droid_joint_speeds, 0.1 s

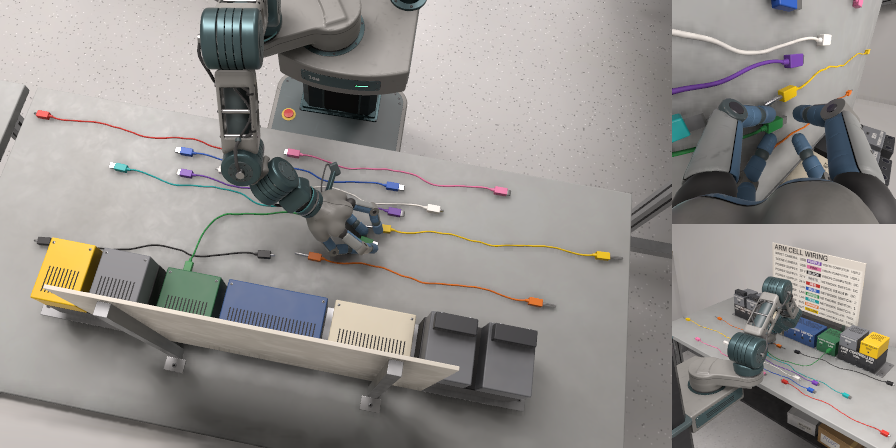R joints 60 -70 46 106 -45 8 -14, 516 160 29, 7 72 -69, 75 41 51, 39, tips 0 -28 157, 29 0 157, 0 29 158, -28 0 157. Torso joints 581. Base. Camera 927 152 1248, -33 -5 -94, -17 98 1

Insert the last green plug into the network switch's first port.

[0.00, -0.01, -0.01, 0.01, 0.00, -0.01, 0.00, 0.82, 0.000, 0.000, 0.000, 0.000, 0.000, 0.000, 0.000, 0.000, 0.000, 0.000, 0.000, 0.000, 0.000, 0.000, 0.000, 0.00]
